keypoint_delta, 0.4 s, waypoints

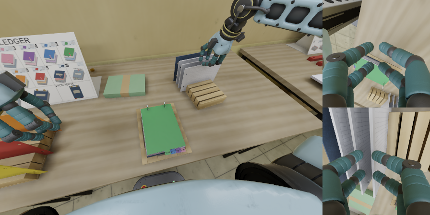R 212 275 461, -11 95 30, 32 32 -89, 12, tips 18 -27 131, 19 1 127, -19 2 127, -19 -27 131. L -276 237 114, 27 95 -15, -53 28 80, 7, tips 18 11 131, 19 -12 131, -19 -11 131, -19 11 131. Base. Camera 446, 0 80 59, 100 0 0

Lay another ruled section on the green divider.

R500500500501501496499498504t500500500m500500500r500500500 L437481455464506523458514508t500500500i500500500m500500500r500500500 B500500500
